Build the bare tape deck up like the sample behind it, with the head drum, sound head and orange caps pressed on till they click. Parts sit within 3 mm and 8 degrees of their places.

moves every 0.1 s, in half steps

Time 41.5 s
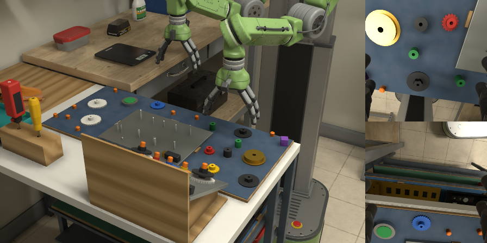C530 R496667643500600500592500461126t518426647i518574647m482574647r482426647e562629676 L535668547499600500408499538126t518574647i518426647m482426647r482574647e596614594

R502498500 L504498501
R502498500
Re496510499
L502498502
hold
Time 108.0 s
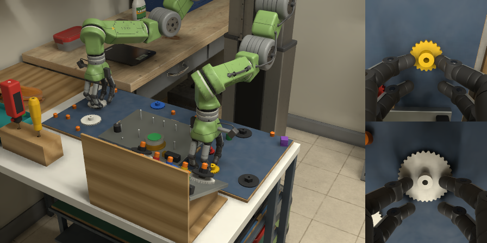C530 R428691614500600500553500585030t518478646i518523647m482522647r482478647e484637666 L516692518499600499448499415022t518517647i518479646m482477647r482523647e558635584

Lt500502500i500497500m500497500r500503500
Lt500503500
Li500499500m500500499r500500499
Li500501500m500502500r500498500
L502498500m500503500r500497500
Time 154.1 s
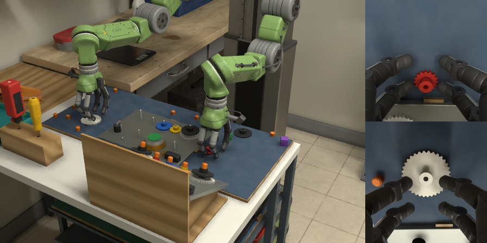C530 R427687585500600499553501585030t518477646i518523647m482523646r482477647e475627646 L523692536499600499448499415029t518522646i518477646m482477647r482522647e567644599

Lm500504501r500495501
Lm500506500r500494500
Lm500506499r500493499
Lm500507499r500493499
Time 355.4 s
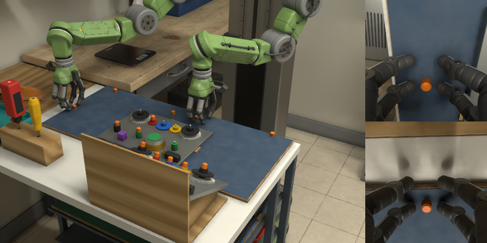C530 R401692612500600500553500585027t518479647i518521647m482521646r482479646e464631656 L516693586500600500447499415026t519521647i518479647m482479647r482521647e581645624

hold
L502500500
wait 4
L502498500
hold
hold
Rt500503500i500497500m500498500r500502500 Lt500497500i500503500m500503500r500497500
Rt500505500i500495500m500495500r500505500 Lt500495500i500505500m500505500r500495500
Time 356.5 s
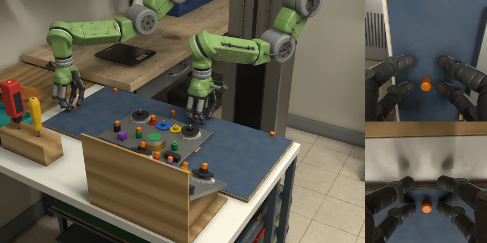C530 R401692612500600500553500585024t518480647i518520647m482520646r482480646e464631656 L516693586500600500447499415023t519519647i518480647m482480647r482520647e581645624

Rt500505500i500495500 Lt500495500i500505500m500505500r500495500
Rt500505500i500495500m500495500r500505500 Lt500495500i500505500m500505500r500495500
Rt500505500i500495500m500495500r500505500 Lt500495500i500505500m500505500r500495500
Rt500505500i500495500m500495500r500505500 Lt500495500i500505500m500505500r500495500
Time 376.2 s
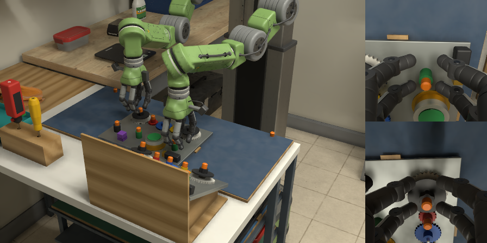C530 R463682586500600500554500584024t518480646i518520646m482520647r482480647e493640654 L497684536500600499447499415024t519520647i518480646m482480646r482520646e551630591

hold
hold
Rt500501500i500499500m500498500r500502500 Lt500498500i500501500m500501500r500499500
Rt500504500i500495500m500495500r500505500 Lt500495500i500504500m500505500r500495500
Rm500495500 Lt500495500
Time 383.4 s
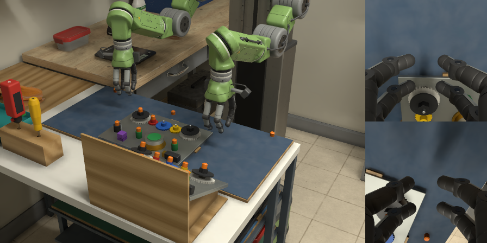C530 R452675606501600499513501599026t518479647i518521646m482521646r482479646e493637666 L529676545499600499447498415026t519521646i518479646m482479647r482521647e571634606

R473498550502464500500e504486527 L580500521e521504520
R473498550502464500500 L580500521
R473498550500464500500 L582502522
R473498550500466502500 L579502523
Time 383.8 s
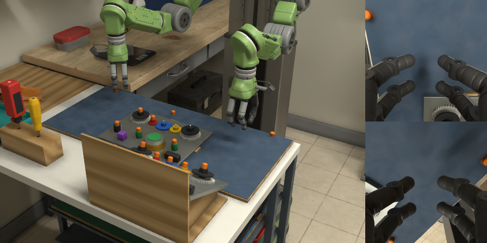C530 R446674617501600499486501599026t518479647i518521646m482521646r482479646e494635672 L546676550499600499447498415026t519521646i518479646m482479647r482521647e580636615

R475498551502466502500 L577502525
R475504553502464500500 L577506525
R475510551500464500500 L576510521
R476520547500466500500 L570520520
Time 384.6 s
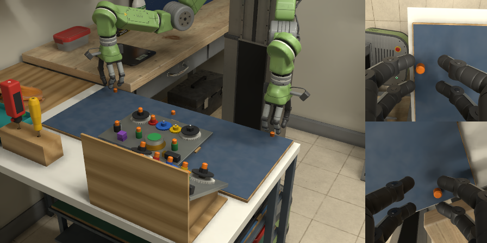C530 R435684637500600500442500582026t518479647i518521646m482521646r482479646e496636680 L572686557499600499447499415026t519521646i518479646m482479647r482521647e587638631

R492524525500496500500 L521516508
R493516519 L511508506500500500500
R496510512 L506502503
R497504508
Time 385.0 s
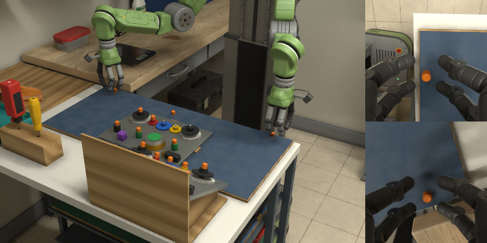C530 R434687640501600500442500581026t518479647i518521646m482521646r482479646e497637681 L575687558499600499447499415026t519521646i518479646m482479647r482521647e587639633

R499500504
hold
hold
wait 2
R502500502 L502502502
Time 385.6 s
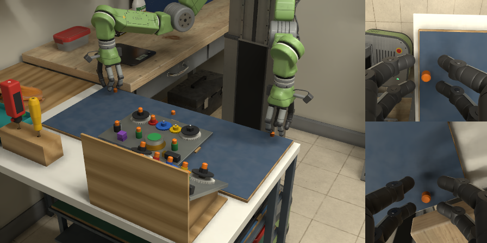C530 R434687640500600500442500581026t518479647i518521646m482521646r482479646e497637681 L575687558499600499447499415026t519521646i518479646m482479647r482521647e587639633

R500502502 L500504502
R500506500 L500506500
R502508500 L502508500
R502508500 L502508502
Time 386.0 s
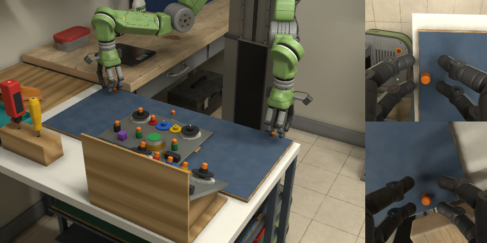C530 R434689640500600500442500581026t518479647i518521646m482521646r482479646e497638681 L575689558499600499447499415026t519521646i518479646m482479647r482521647e587639633

R500508502 L502508502
R500506502 L502508500
R500506500 L502510500
R502508500 L502510502
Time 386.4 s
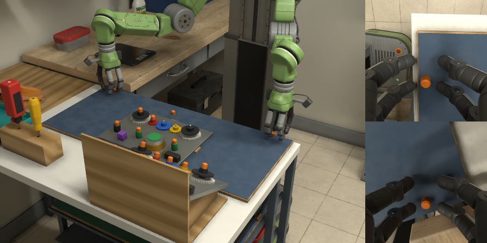C530 R433691640500600500442500581026t518479647i518521646m482521646r482479646e497638681 L575691558499600499447499415026t519521646i518479646m482479647r482521647e587640633

R502508500 L502508502
R502504502 L502504500
R500502502 L500502502
L500502502
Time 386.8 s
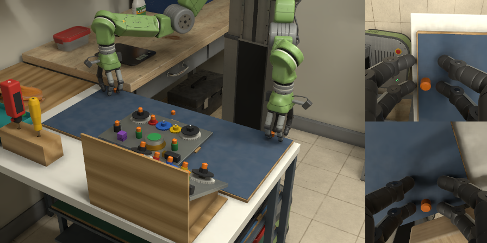C530 R433692640500600500442500581026t518479647i518521646m482521646r482479646e497639681 L575692558499600499447499415026t519521646i518479646m482479647r482521647e587641634

L502500502
hold
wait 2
R504500501
hold
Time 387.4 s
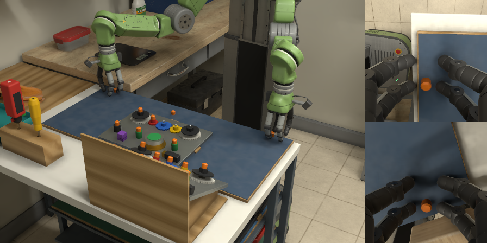C530 R433692640500600500442500581026t518479647i518521646m482521646r482479646e497639681 L575692558499600499447499415026t519521646i518479646m482479647r482521647e587641634

R504502501
hold
hold
R502500502
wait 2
R502502502
hold
R502498502
hold
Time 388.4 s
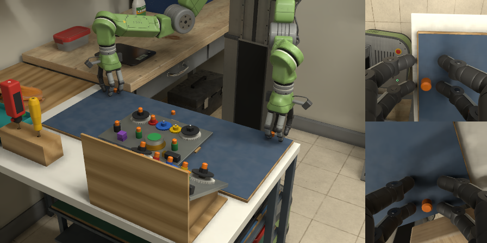C530 R434692640500600500442500581026t518479647i518521646m482521646r482479646e497639681 L575693558499600499447499415026t519521646i518479646m482479647r482521647e587641634

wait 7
Rt500505500i500496500m500496500r500504500 Lt500496500i500505500m500505500r500495500
hold
Rt500505500i500496500m500496500 Li500505500m500506500r500495500
Rt500505500i500496500m500496500r500504500 Lt500496501i500505500m500506500r500495500
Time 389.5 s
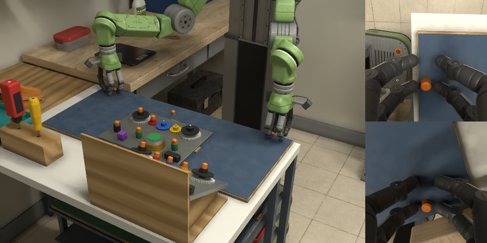C530 R434692640500600500442500581018t518484647i518518646m482517646r482482646e497639681 L575692558499600499447499415018t519517646i518483647m482483647r482516647e587641634

Rt500505500i500496500m500496500r500504500 Lt500496501i500505500m500505500r500495500
Rt500505500i500496500m500496500r500504500 Lt500496500i500505500m500506500r500495500
Rt500505500i500495500m500496500r500504500 Lt500494500i500505500m500501500r500499500
Rt500505500i500495500m500495500r500504500 Lt500494500i500505500
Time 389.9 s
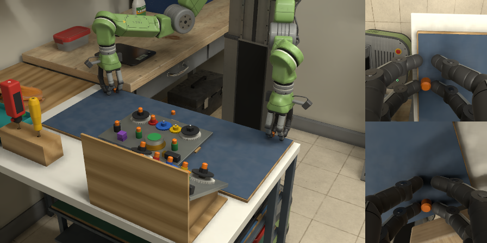C530 R434692640500600500442500581007t518490647i518513646m482514647r482486646e497639681 L575692558499600499447499415008t519512647i518489647m482486648r482514647e587641634

Rt500505500i500495500m500501500r500499500 Lt500495500i500505500
Rt500504500i500495500m500501500r500499500 Lt500494500i500505500m500501499r500499499
Rt500503500i500495500 Lt500498499i500502499m500505498r500495498
Ri500495500 Lt500496497i500506496m500510496r500490496
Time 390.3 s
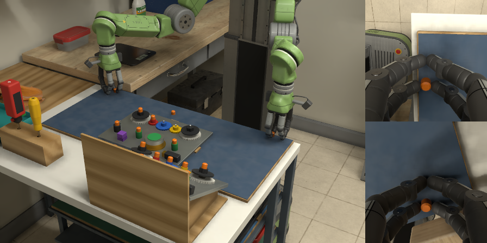C530 R434692640500600500442500581000t518494647i518509647m482514647r482485647e497639681 L575692558499600499447499415000t519506647i518493647m482486647r482514647e587641634

Rt500504498i500495498m500493498r500506498 Lt500493495i500512493m500515494r500485494
Rt500508496i500489494m500487495r500512495 Lt500491495i500513493m500517493r500483493
R502500500t500511494i500484492m500483493r500517493
hold
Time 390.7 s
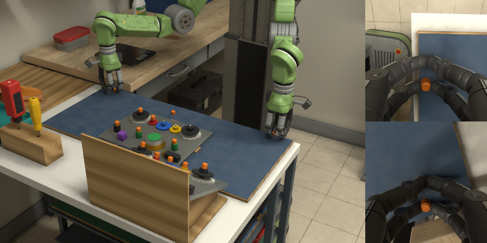C530 R434692640500600500442500581000t518496646i518507646m482512646r482487646e497639681 L575692558499600499447499415000t519506645i518494645m482488647r482512646e587641634

Rt500510495i500486493r500515494
R502496502e500510500 L502498502e500510498
R502490500 L502494502
R504480501 L502488500
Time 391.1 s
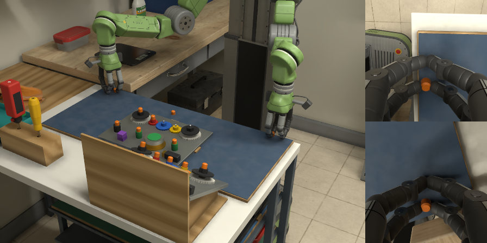C530 R434692640500600500442500581000t518496646i518507646m482512646r482488646e497640681 L575692558499600499447499415000t519506645i518494645m482488647r482512646e587642634

R502466500 L502480500
R502454502 L502476502
R502440500 L502468502
R507438493 L500462502
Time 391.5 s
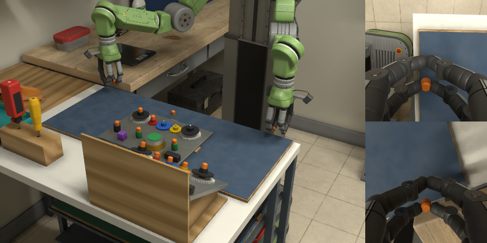C530 R434682640500600500442500581000t518496646i518507646m482512646r482488646e497636680 L575687558499600499447499415000t519506645i518494645m482488647r482512646e587640633

R523450469 L500460500
R539470448 L496464501e498494489
R547486435e505484485 L484468499e499504492
R550496429 L472474497
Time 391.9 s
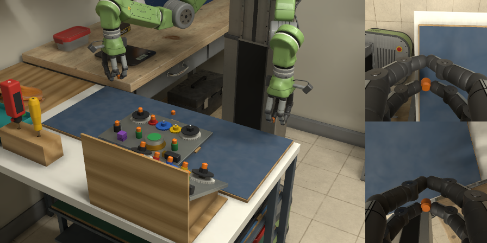C530 R441674629500600500442500581000t518496646i518507646m482512646r482488646e497632678 L573679558499600499447498415000t519506645i518494645m482488647r482512646e587639631

R550500429500500500500 L464486498
R550502433 L460496499
R550502433 L457498501
R550500431 L459500501
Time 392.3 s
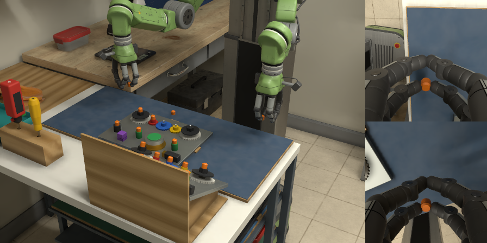C530 R452675614500600501442499581000t518496646i518507646m482512646r482488646e497632672 L564677557500600499447499415000t519506645i518494645m482488647r482512646e586638628

R552498432 L459500501
R552498432 L459500501
R548498433 L460498499
R545500435 L462496500
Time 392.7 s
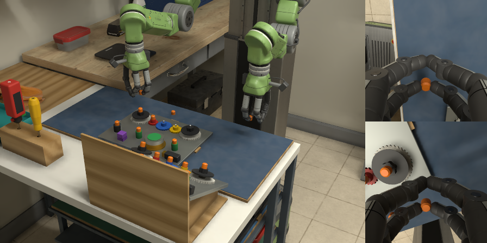C530 R463675598500600501442499581000t518496646i518507646m482512646r482488646e497632664 L555677557500600499447499415000t519506645i518494645m482488647r482512646e585639624

R543500434 L461498502
R546498433 L463500502
R546496433 L469500501
R545498435 L478498500
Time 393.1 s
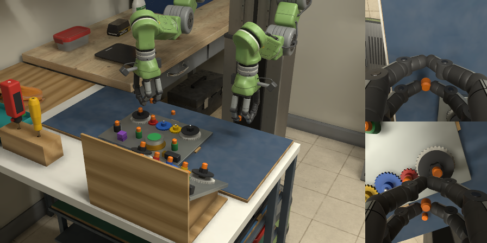C530 R473675583500600501442499581000t518496646i518507646m482512646r482488646e497630653 L547677557500600499447499415000t519506645i518494645m482488647r482512646e583639621

R542504442 L486498502
R534514451 L492498501
R525528470 L496498501
R514532486
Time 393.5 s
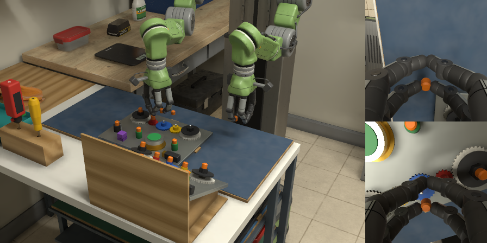C530 R481678572500600501442499581000t518496646i518507646m482512646r482488646e499630644 L544677556499600499447499415000t519506645i518494645m482488647r482512646e582639620

R507526497
R502516500
hold
R500502502
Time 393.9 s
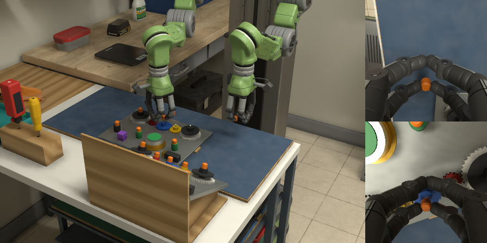C530 R482683571500600501442500581000t518496646i518507646m482512646r482488646e499631644 L544677557499600499447499415000t519506645i518494645m482488647r482512646e582639620

hold
hold
hold
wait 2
R497498504 L500500502
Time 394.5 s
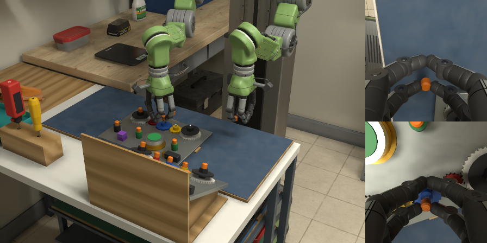C530 R482683571500600500442500581000t518496646i518507646m482512646r482488646e499631644 L544677557499600499447499415000t519506645i518494645m482488647r482512646e582639620

hold
R500498502
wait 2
R500500502
hold
R500502502
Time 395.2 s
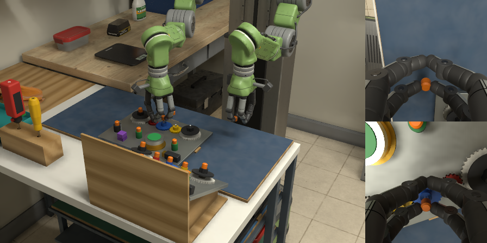C530 R482683571500600500442500581000t518496646i518507646m482512646r482488646e499631644 L544677556499600499447499415000t519506645i518494645m482488647r482512646e582639620

R502502500
hold
R500500502
hold
R500500502
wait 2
